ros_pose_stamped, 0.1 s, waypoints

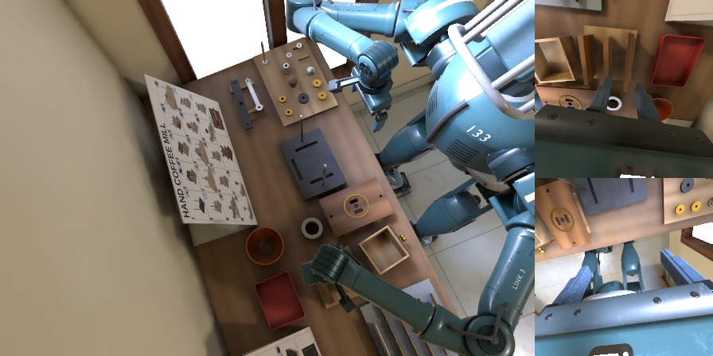R 251 -142 252, 0 0 -100, 0 -100 0, 110. L 497 182 159, 0 0 -100, 99 -14 0, 36. Base. Camera 576 260 1241, -3 -31 -95, -93 37 -9
right_pose: {position: {x: 0.2510, y: -0.1417, z: 0.2516}, orientation: {x: -1.000, y: 0.000, z: 0.000, w: 0.000}}
right_gripper: {position: 0.1100}
left_pose: {position: {x: 0.4967, y: 0.1819, z: 0.1589}, orientation: {x: -0.755, y: -0.655, z: 0.002, w: 0.001}}
left_gripper: {position: 0.0363}
base: {forward: 0.0000, left: 0.0000, turn_left: 0.000}

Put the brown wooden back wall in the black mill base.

right_pose: {position: {x: 0.2510, y: -0.1417, z: 0.2515}, orientation: {x: -1.000, y: 0.000, z: 0.000, w: 0.000}}
left_pose: {position: {x: 0.5034, y: 0.1891, z: 0.1353}, orientation: {x: -0.723, y: -0.691, z: 0.002, w: 0.001}}
left_gripper: {position: 0.0338}
base: {forward: 0.0008, left: 0.0008, turn_left: 0.000}
